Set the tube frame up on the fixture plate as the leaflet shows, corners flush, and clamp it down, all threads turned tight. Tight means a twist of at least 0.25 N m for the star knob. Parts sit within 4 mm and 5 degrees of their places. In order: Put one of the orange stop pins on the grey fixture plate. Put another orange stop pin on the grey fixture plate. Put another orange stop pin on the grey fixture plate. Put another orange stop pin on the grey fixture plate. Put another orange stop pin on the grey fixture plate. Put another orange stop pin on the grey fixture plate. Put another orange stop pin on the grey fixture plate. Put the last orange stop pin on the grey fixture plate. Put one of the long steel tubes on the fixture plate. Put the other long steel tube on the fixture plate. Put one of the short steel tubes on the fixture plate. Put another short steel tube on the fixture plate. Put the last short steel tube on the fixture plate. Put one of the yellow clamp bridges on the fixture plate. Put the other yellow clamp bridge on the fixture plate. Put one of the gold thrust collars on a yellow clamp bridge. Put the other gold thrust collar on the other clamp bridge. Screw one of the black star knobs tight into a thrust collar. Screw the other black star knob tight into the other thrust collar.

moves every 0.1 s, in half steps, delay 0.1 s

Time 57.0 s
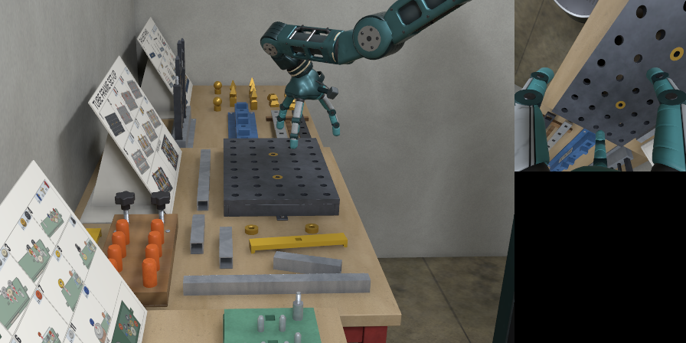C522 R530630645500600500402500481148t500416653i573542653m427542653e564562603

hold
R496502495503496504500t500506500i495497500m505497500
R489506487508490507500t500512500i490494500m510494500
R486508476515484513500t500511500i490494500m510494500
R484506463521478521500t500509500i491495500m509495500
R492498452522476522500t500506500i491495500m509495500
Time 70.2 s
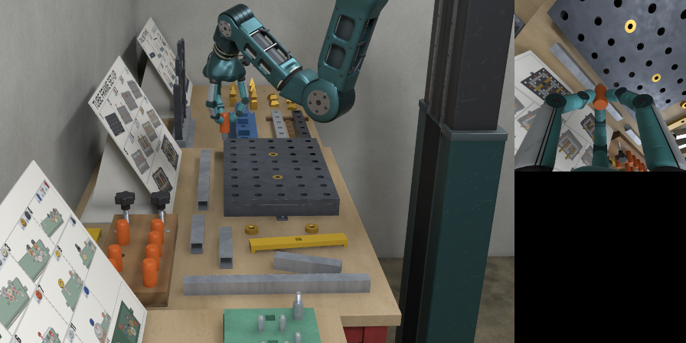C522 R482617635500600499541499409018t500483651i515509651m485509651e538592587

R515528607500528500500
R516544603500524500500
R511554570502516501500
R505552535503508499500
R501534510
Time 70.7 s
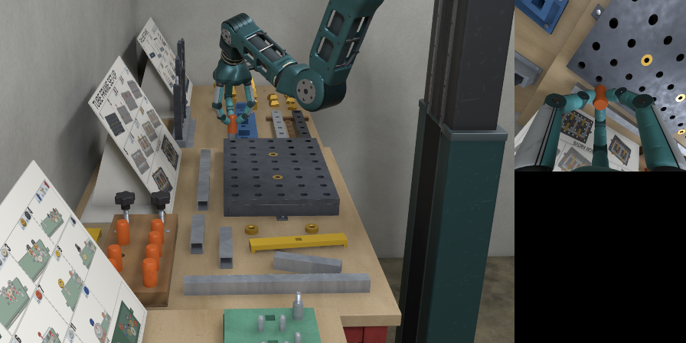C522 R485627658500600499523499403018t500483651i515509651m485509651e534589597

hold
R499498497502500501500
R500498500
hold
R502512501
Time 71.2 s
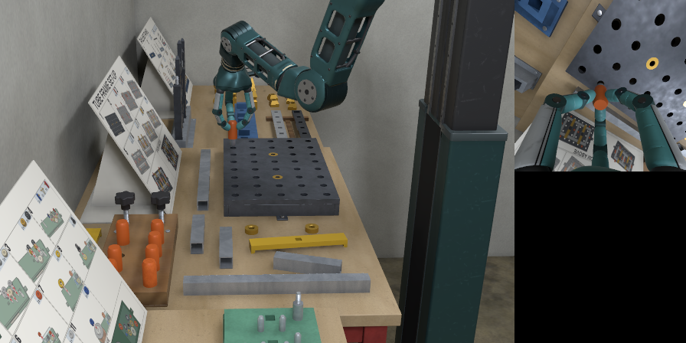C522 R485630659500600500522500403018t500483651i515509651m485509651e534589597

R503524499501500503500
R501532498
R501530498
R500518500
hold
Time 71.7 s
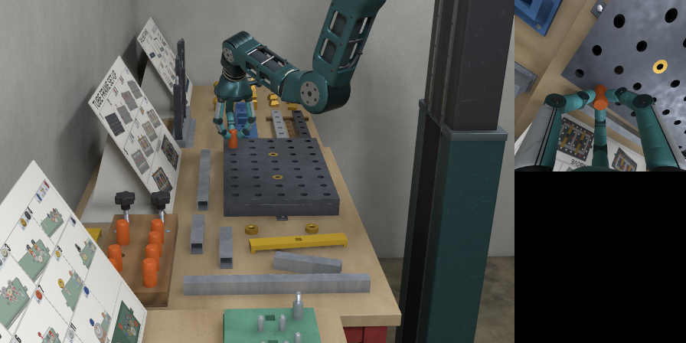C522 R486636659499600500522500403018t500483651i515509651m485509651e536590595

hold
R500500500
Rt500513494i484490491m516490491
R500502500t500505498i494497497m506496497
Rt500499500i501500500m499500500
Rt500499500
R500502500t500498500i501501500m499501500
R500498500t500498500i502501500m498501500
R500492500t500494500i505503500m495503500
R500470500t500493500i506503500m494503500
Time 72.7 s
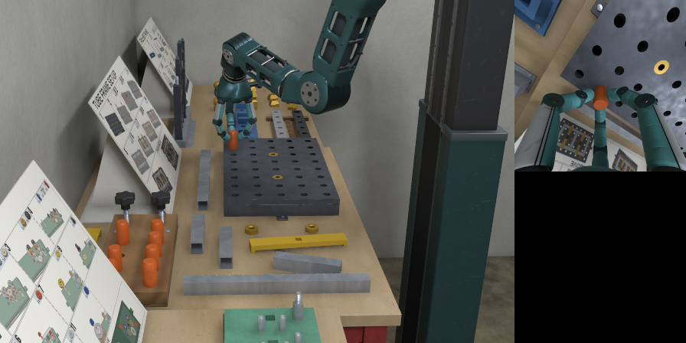C522 R486636659499600500522500402024t500480652i518510652m482510652e536590595

R498448495500498500500
R489440466500492500500i503502501
R481448436501484498500
R476468420501480498500
R476484420498480499500
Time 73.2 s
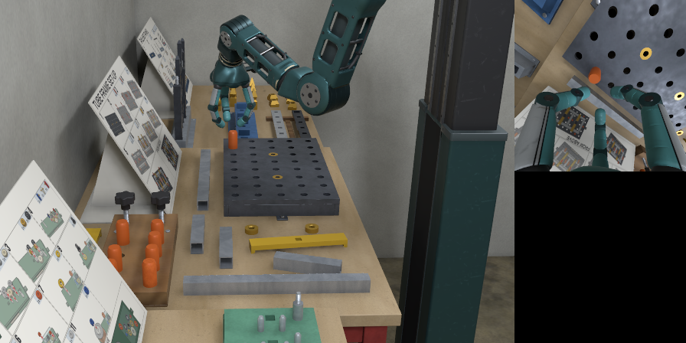C522 R483624651499600501530501404037t500473652i523514652m477513652e535590594

R480496429498482499500
R479498435498482499500
R475500422500476500500
R469500400499470502500
R466502385497466501500
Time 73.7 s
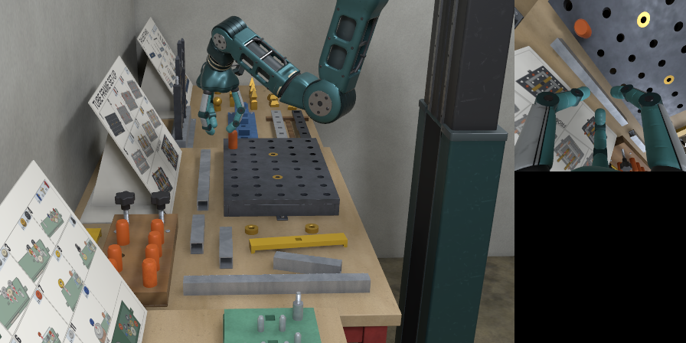C522 R477623631500600501547501412037t500473652i524514653m477513652e538592586

R462500380498462499500
R463500378500460500500
R462500380499460502500
R462500380497460501500
R460500379498460499500
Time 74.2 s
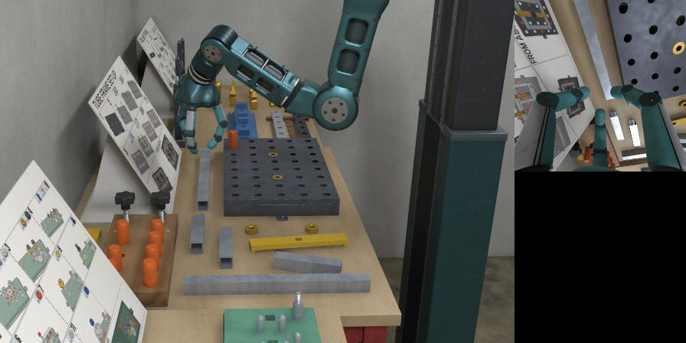C522 R468623599499600501574501433037t500473652i524514653m477513652e541593579

R461500377498462499500
R463500378497464501500
R461500377497464501500
R462500380497464501500
R462500380498466499500
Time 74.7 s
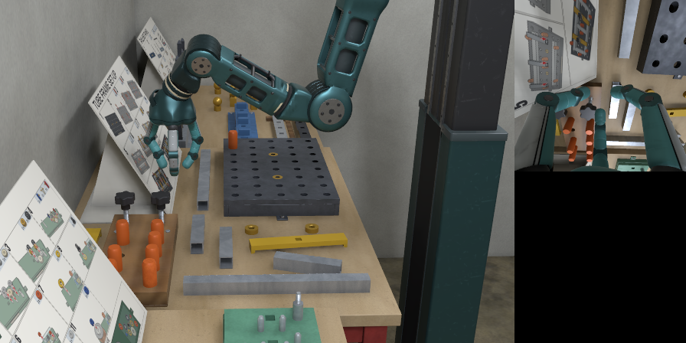C522 R458623568500600501592501462037t500473652i524514653m477513652e535592573

R462500380500470500500
R460500379499472502500
R462500380497472501500
R463498378497474501500
R463498378498476499500
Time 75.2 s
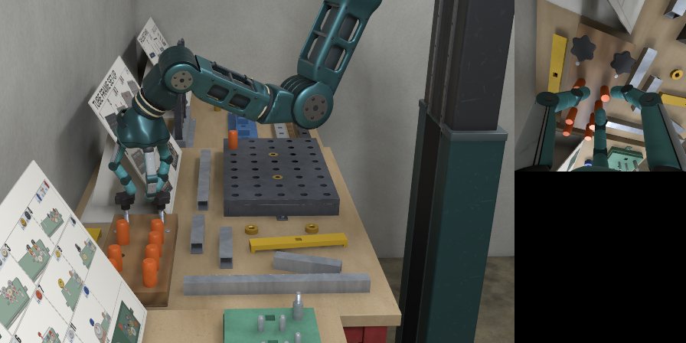C522 R448623536500600501599500488037t500473652i524514653m477513652e523587562

R463504383499480502500
R465510391499482502500
R475524417499486502500
R485532448497492501500
R494526478497496501500
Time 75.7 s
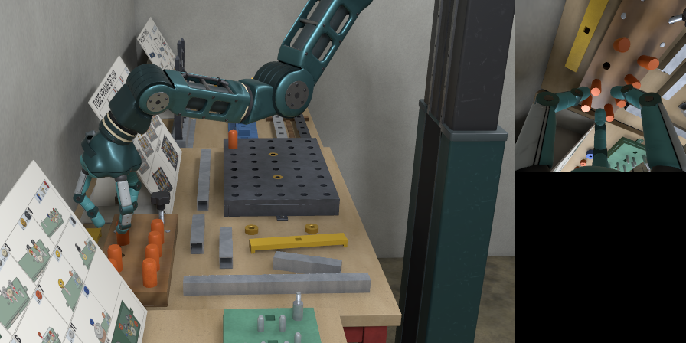C522 R440626509500600501600500504037t500473652i524514653m477513652e512577548

hold
hold
hold
hold
hold
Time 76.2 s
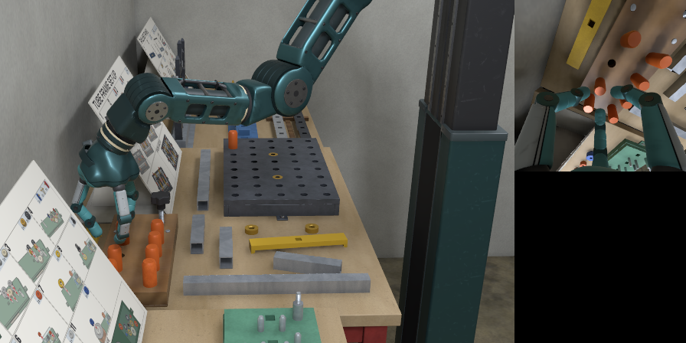C522 R439629508500600500600500505037t500473652i524514653m477513652e511576547

R499520502
R499540502
R499550502
R498542499
R498526499
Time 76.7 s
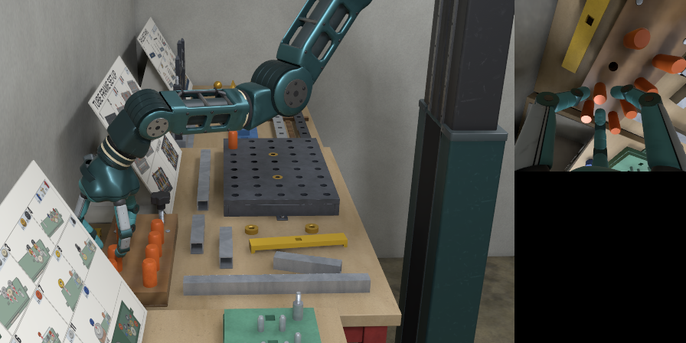C522 R439636508500600500600500505037t500473652i524514653m477513652e511576547

hold
R500500500500500500500
hold
Rt500501501i497498500m501499501
R500502500t500507501i492496500m506496501
Rt500511501i490494500m510494501
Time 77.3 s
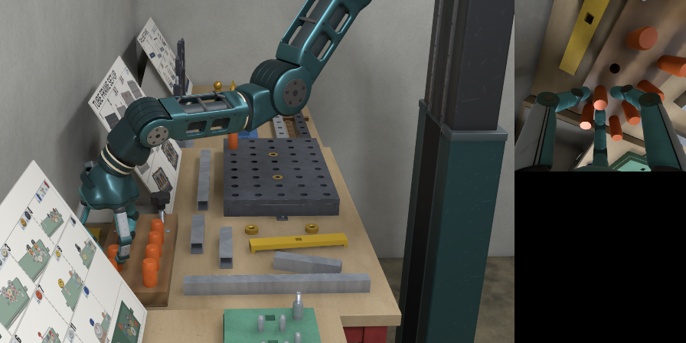C522 R439638508500600500600500505036t500474652i522513653m477513652e511576546

Rt500503499i496498499m504498499
R500498500t500510496i488493494m512493494
R500496500t500514493i481489489m519489489
R500490500t500519491i477487486m523487486
R500466500i477487486m523487486
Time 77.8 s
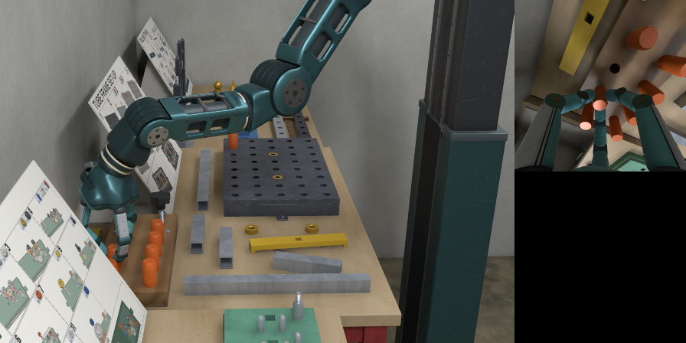C522 R439638508500600500600500505018t500482652i514508651m484509652e511576546

R503438504t500512494i484491491m517490491
R512414523500506500500t500513494i483490491m517490490
R527406550500510500500t500515492i481489488m520489488
R542424576500518500500t500517491i479488486m522487486
R552452591501522498500i478487485m523487485
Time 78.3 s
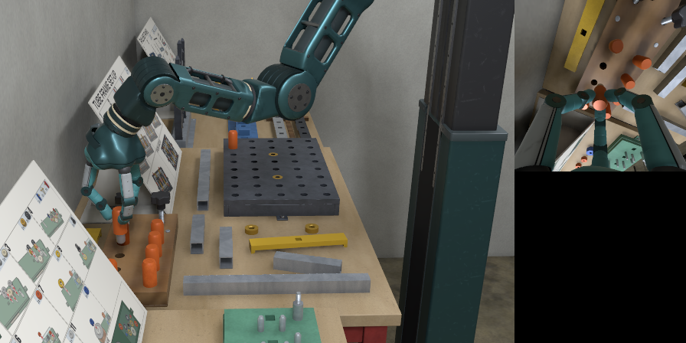C522 R443620514499600499600501500018t500483652i514508652m484509652e513578549

R549478585501522498500t500518491
R540492571501520498500
R536500566501520498500
R537500569501522498500
R548500586501530498500
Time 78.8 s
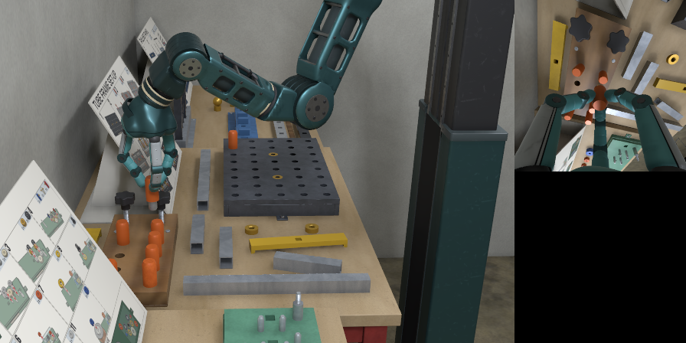C522 R454616534499600499598500481018t500483652i514508651m485509652e523586559

R559500604503538499500
R565500612500544500500
R564498614500548500500
R563498613501550498500
R563500613503552499500
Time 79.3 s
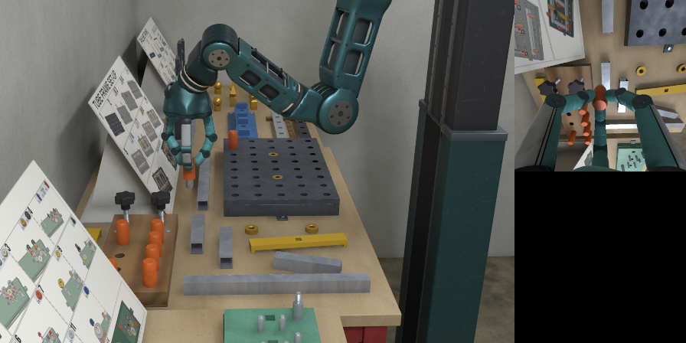C522 R469616562499600499585500447018t500483652i514508651m485509652e537592570

R563504613503554499500
R563510613501556498500
R559528607501556498500
R553544594501550498500
R536556566503534499500
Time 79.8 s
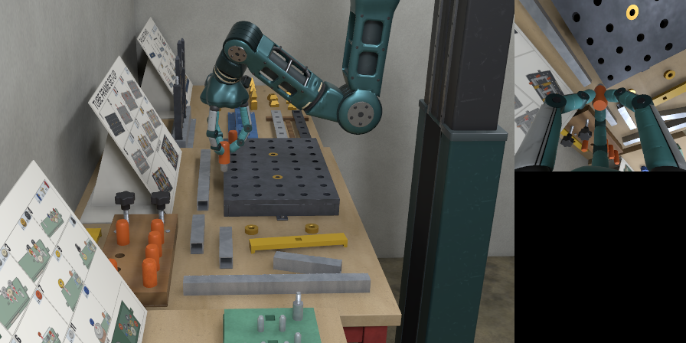C522 R484619587499600499554500416018t500483652i514508651m485509652e551594576

R517556535503518499500
R505538512503508499500
hold
hold
hold
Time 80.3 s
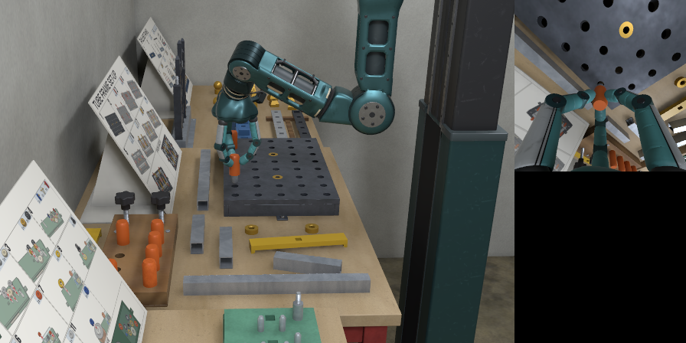C522 R489629597500600500538500408018t500483652i514508651m485509652e558594576

R501512498501500503500
R503526499503500504500
R504536497
R501532498
R500520500
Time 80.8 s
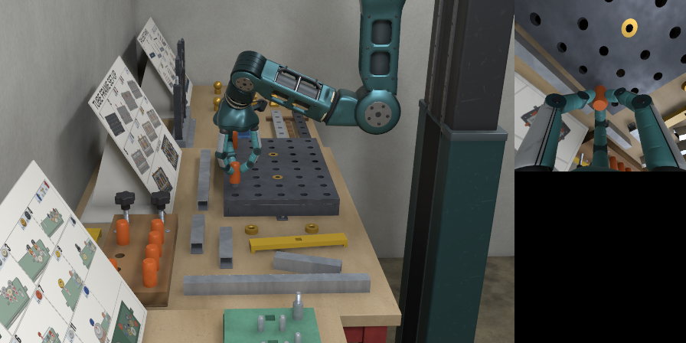C522 R489635596499600501538502408018t500483652i514508651m485509652e560594576

hold
R500500500
hold
Rt500514493i483491490m517490490
R500502500t500505498i494497497m506496497
Rt500499500i501500500m499500500
Rt500499500
Rt500498500i501501500m499501500
R500498500t500498500i502501500m498501500
R500492500t500494500i506503500m495503500
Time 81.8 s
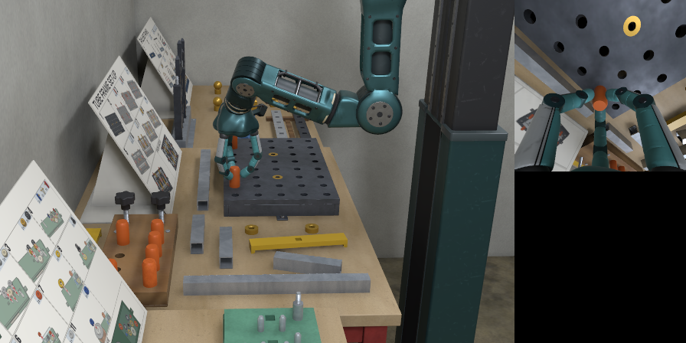C522 R489637596498600501538502408023t500480652i516509652m482510652e561594576

R500470500t500493500i507504500m494503500
R497452494500496500500
R485452469500484500500
R473464446501472498500
R470480439501470498500
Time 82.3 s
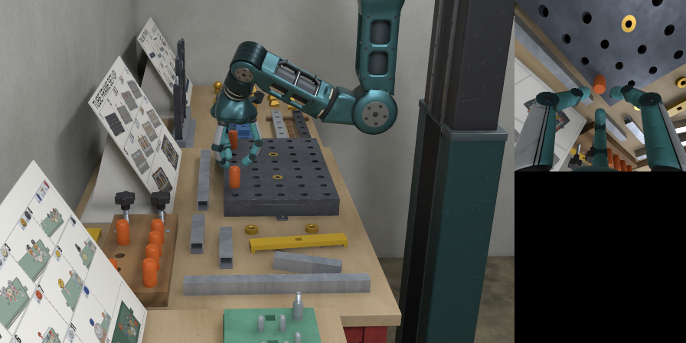C522 R487628592498600502545502411037t500473652i523513652m477514652e559594577

R471492442500472500500
R469500432498466499500
R460500416498460499500
R451500399498454499500
R445500386498450499500
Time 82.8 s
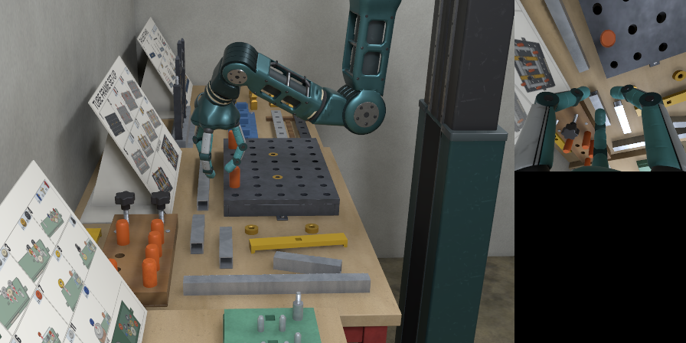C522 R478626574499600502571502429038t500473652i523513652m476514652e552594576

R443500381498450499500
R441500380500452500500
R441500380498456499500
R442498383498460499500
R442498383497462501500
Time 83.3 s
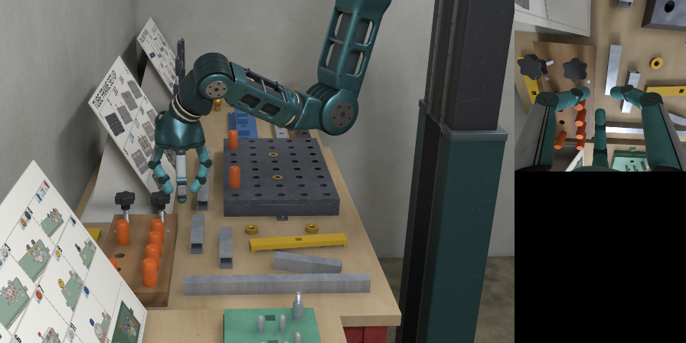C522 R463626543500600502594501465038t500473652i523513652m476514652e536591567

R442500383497464501500
R441500380497468501500
R442500383497470501500
R442500383497474501500
R444502391497478501500
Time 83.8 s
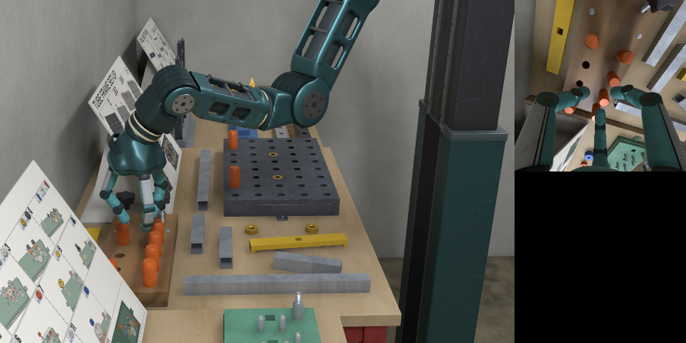C522 R449626512500600501600500494038t500473652i523513652m476514652e520582551

R455508413497484501500
R470516439499490502500
R484514471499496502500
R495506493
hold
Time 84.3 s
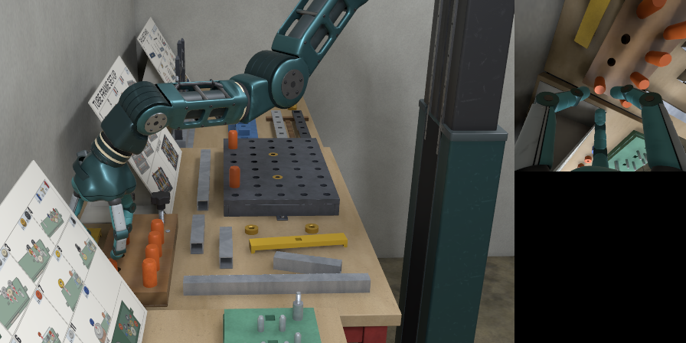C522 R440629495500600501600500505038t500473652i523513652m476514652e509570538

hold
hold
hold
R497522501
R496540503
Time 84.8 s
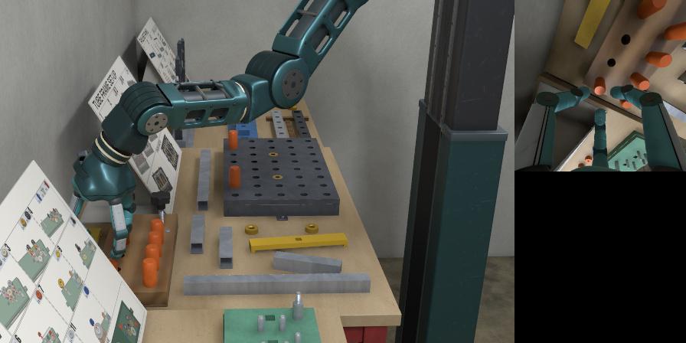C522 R440629495500600500600500505038t500473652i523513652m476514652e509570538

R496548503
R497542501
R500526500
R502510501500498500500
hold
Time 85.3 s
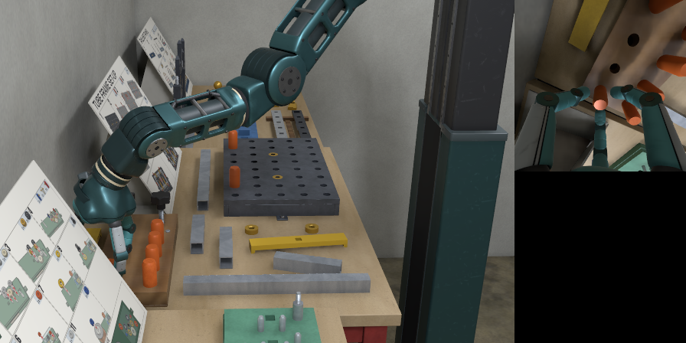C522 R440639495500600500600500505038t500473652i523513652m476514652e507568538

R500500500
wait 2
Rt500502500i499499500m502499500
Rt500507500i494497500m507496500
Rt500511500i491495500m510494500
Rt500510500i491495500m509495500
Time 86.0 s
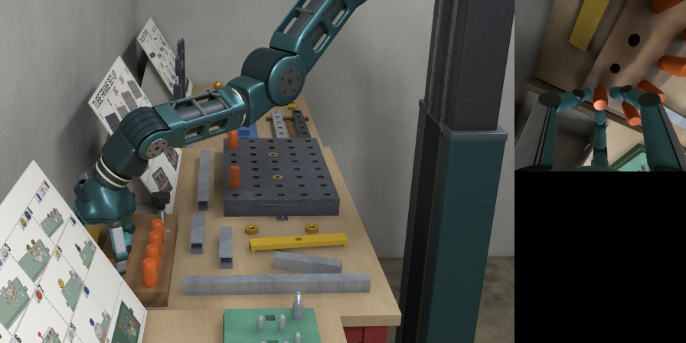C522 R440639495500600500600500506030t500477652i520512652m480512652e507568538

R500498500t500504499i494497498m506496498
R500490500t500509495i488493493m514492492
R500468500t500514492i482489488m520488487
R503442504t500511494i486492492m515491490
R514420524500504500500m515491491
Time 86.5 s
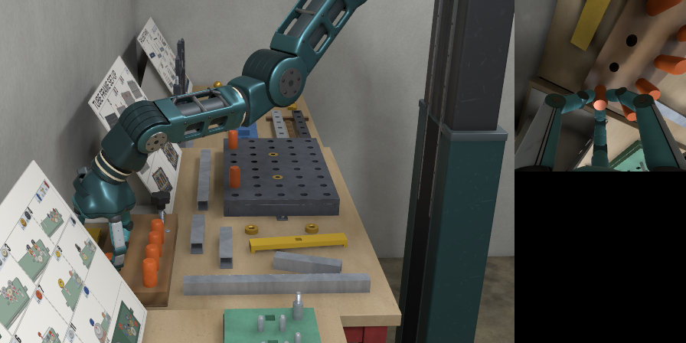C522 R440635495500600500600500506018t500483651i515509651m485509652e508569538

R529414551500506500500t500513494i484491491m517490490
R546428578500508500500t500515493i482490489m519489488
R555450598500510500500t500516491i480488487m521487486
R560472605501512498500
R556486600501514498500
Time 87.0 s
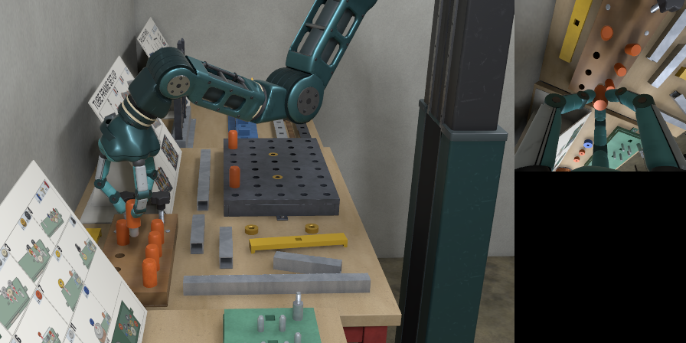C522 R450617512499600500600501499018t500483651i515509651m485509652e517580548

R546494581501512498500t500516492m521487486
R535498563501510498500
R535500561501510498500
R539502570501512498500
R550500587501516498500
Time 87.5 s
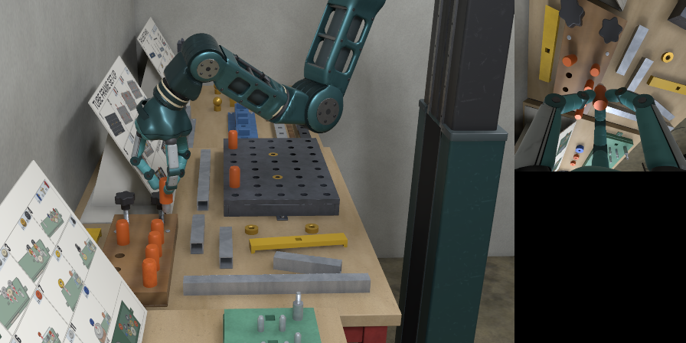C522 R461616532499600500599501489018t500483651i515509651m485509652e528588560

R559500604501522498500
R564500611501526498500
R564500611501528498500
R563498609502530501500
R563498609502534501500
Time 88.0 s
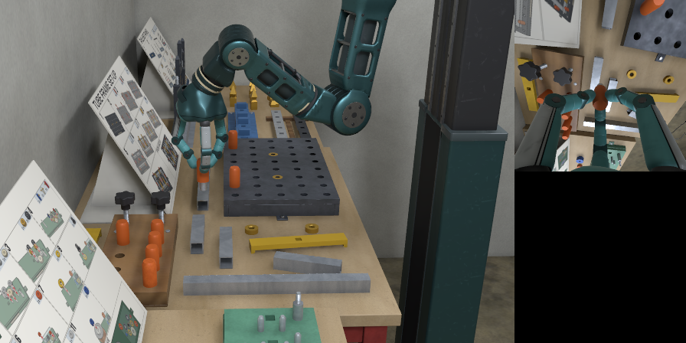C522 R474616556500600499596500471018t500483651i515509651m485509652e543593572

R563500609503540499500
R562500610501544498500
R562500610501548498500
R562500610501552498500
R562500610503556499500
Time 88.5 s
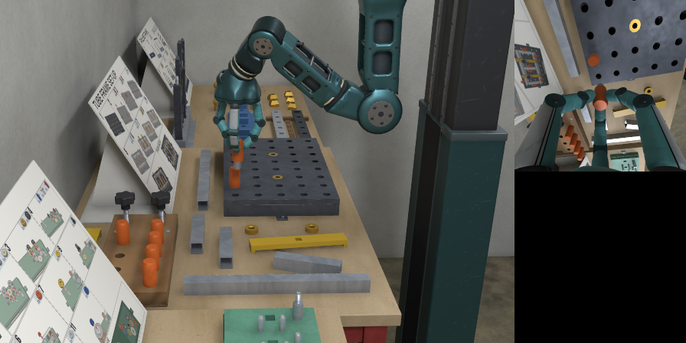C522 R492616587500600499576500435018t500483651i515509651m485509652e561594577

R562500610503558499500
R562500610503560499500i481488488m521487486
R561500612503560499500i481488488m521486486
R563500613503560499500i481488488m521486486
R561500612501556498500m521486486
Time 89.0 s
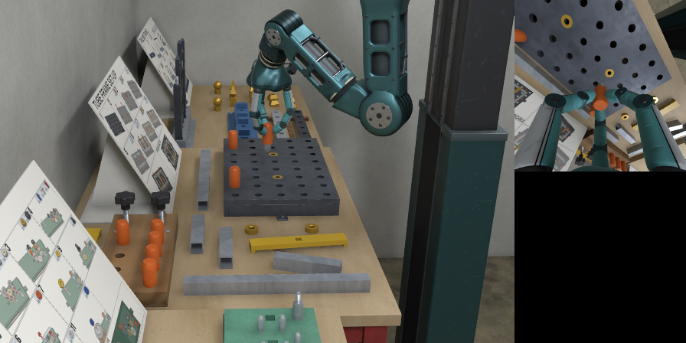C522 R509616615499600499534500406018t500483651i515509651m485509652e565593572

R555498602501548498500m521486486
R549498589503540499500m520486486
R538500572503532499500m520486486
R534502563501526498500m520486486
R539504570501526498500i481488488m520486487
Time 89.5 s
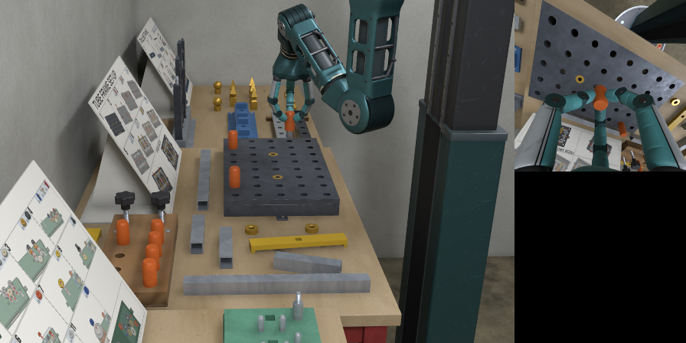C522 R521616638499600499497499400018t500483651i515509651m485509651e556594575

R548510586501528498500i481488488m520486487
R552528596503530499500i481488487m520486486
R550544590503526499500i481488487m520486486
R535554563501518498500i481488488m520486487
R518552533501510498500i481488488m520486486
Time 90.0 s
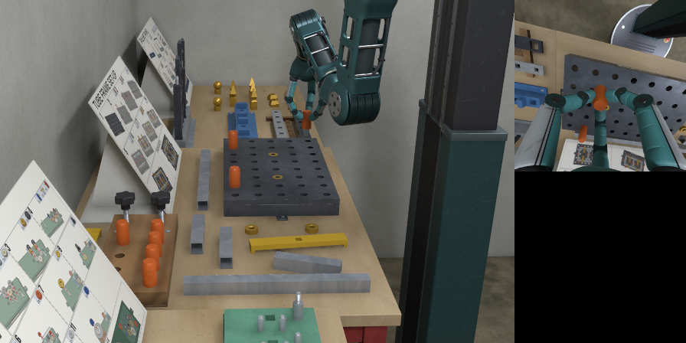C522 R534624659499600499473499404018t500483651i515509651m485509651e551593585

R506534510i481488488m520486486
Ri481488488m520486486
Ri481488488m520486486
Ri481488488m520486486
R499500502i481488488m520486486
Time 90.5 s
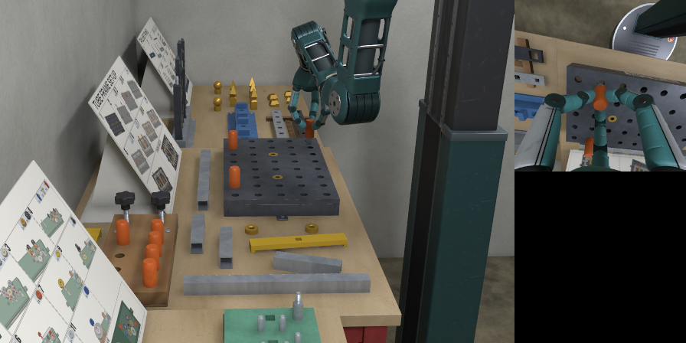C522 R535629662500600500471500404018t500483651i515509651m485509651e551593586

R503512499502500501500i481488488m520486486
R505524498503500502500i481488488m520486486
R506532497i481488488m520486486
R504532497i481488488m520485486
R500522500i481488488m520485486
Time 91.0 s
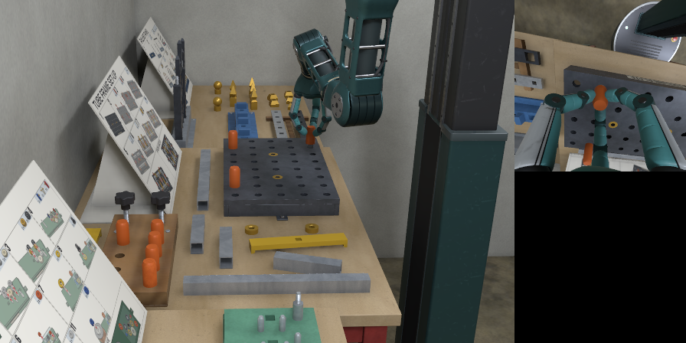C522 R536635661499600501471501404018t500483651i515509651m485509651e552594584

Ri481488488m520485486
Ri481488488m520485486
Ri481488488m520485486
R500500500t500512494i486490492m515489491
R500502500t500504498i495497497m505496497
Rt500499500i501500500m499500500
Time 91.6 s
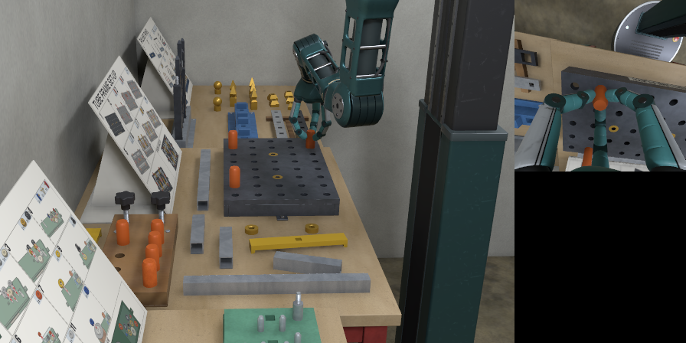C522 R536637661499600501471501404018t500483651i515509651m485509652e552594583

Rt500499500
R500500500t500498500i501501500m499501500
R500498500t500498500i502501500m498501500
R500492500t500494500i505503500m494503500
R500470500t500494501i506503501m494503500
R496450495500498500500t500495501
